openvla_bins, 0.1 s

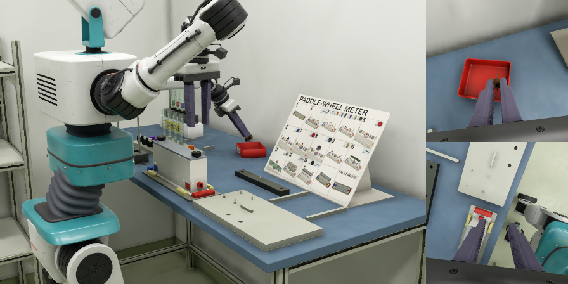R -42 -59 1470, 1 97 24, -74 17 -66, 44. L 125 -33 2011, 54 73 41, 39 22 -90, 12. Base. Camera 550, -1 -97 -24

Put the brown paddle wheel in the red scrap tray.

128 128 128 128 128 128 87 132 126 134 130 123 123 16 128 128 128
